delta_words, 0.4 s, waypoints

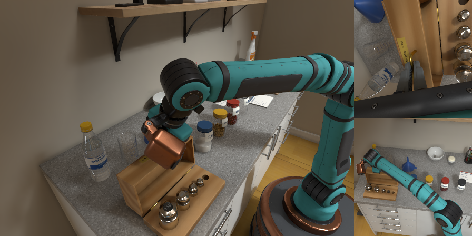R -52 364 422, -29 93 23, 72 36 -59, 6. Camera 530, -1 53 85, 100 1 0

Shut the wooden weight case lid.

R right 60 near 50 tipaway 8 ccw 1 tipleft 9 close 6
